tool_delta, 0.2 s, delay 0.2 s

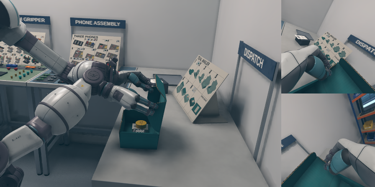R 60 407 928, 83 45 31, 35 0 -94, 0, tips 25 45 153, 30 67 156, 6 63 153. L 64 407 1135, 83 44 -33, -38 1 -93, 0, tips 22 -47 153, 28 -69 154, 6 -67 155. Base. Camera 1447, 1 36 93, 100 -4 0

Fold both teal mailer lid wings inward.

R500491504503500499501t500525490i498479490m500493496 L499507503497500500499t503474489i500518493m501511494 B500500500
